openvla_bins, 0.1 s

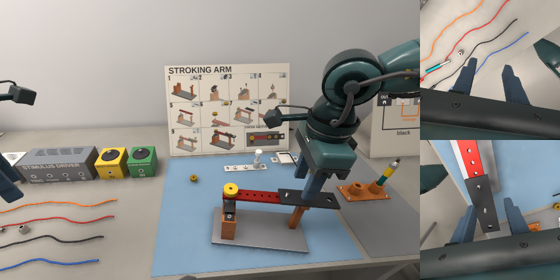R 186 85 378, 1 80 60, 10 -60 80, 43. L -339 76 327, 1 79 61, 67 45 -59, 40. Base. Head -6 37. Camera 1302, 0 -80 -60

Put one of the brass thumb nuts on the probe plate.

139 117 138 127 130 125 99 128 128 128 128 128 128 93 128 128 128 128 128
